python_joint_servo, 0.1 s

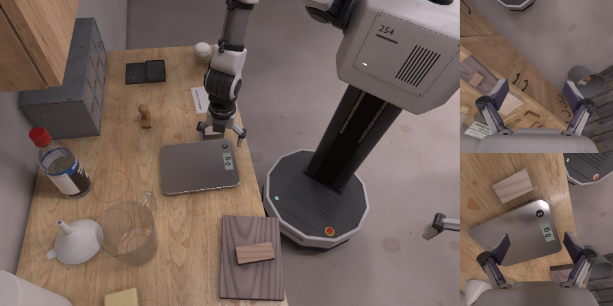R joints 135 11 113 -19 -22 -15, 506 -301 76, 1 1 -100, -42 91 1, 96. L joints 149 0 96 0 -53 0, 564 248 255, 0 0 -100, 0 100 0, 96. Torso joints 730. Camera 940 -10 764, -49 -29 -82, -58 82 5
right.servo_j([2.361, 0.197, 1.970, -0.339, -0.391, -0.264])
right.gripper.move(0.096)
left.servo_j([2.599, 0.001, 1.669, 0.000, -0.928, 0.000])
left.gripper.move(0.096)
torso.move(0.730)

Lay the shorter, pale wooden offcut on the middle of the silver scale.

right.servo_j([2.393, 0.335, 2.039, -0.667, -0.401, -0.216])
left.servo_j([2.600, -0.001, 1.670, 0.000, -0.928, 0.001])
